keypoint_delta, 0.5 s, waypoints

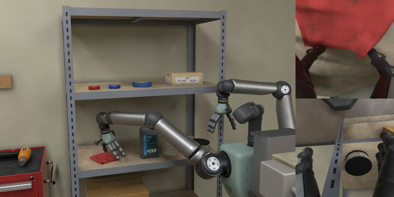R 420 434 1685, 0 100 0, -96 0 -27, 126, tips 0 -75 145, 23 74 147, 0 74 147, -23 74 147. L -228 603 1762, 16 97 20, -68 -3 73, 85, tips 0 57 145, 23 -102 130, 0 -46 146, -23 -102 130. Camera 623, 0 15 99, 100 1 0

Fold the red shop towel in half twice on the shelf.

R500500500499500500499500500 L502500498498497502492503508t500500500i500498498m500500500r500498498
